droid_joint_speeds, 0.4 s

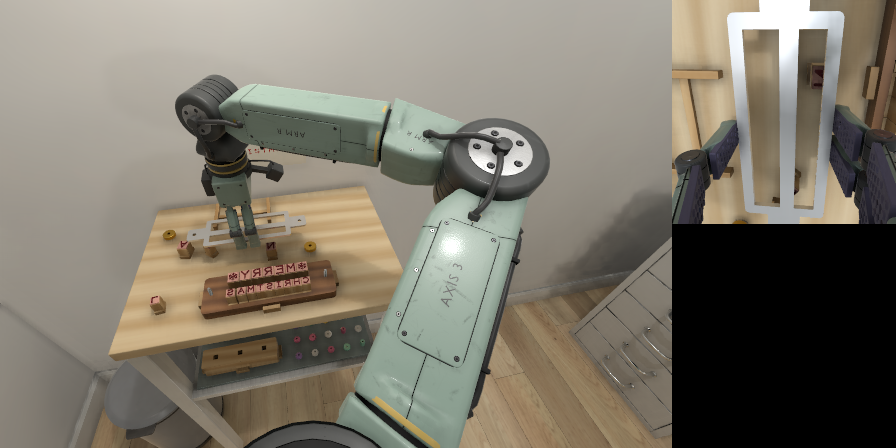R joints 48 110 -82 108 -73 88 151, 699 75 64, 9 0 -100, -100 -1 -9, 71. Torso joints 581. Base. Camera 237 -16 476, 72 -14 -68, -19 -98 0

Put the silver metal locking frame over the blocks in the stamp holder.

[0.32, 0.02, 0.17, 0.45, 0.09, -0.03, 0.16, 0.46, -0.003, 0.000, 0.000, 0.000]
